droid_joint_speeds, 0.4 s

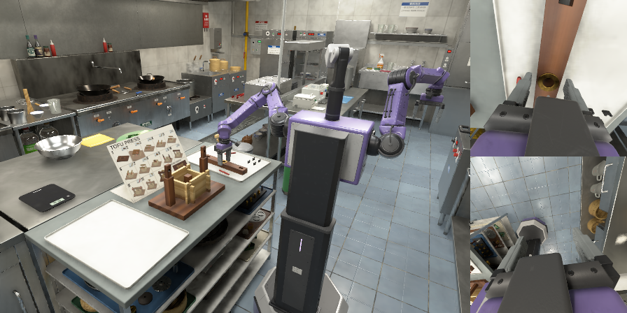R joints 153 -7 -29 77 49 -100 4, 528 -363 378, 0 0 -100, 0 -100 0, 94. L joints 116 27 -70 117 96 -60 -37, 120 606 40, -1 0 -100, 99 -10 -1, 66. Torso joints 759. Base. Camera -1225 -269 805, 78 46 -42, 52 -86 2

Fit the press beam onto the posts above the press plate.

[0.00, 0.00, 0.00, 0.00, 0.00, 0.00, 0.00, 0.00, -0.03, 0.05, 0.06, -0.04, 0.02, 0.05, -0.03, 0.30, 0.000, 0.000, 0.000, 0.000]
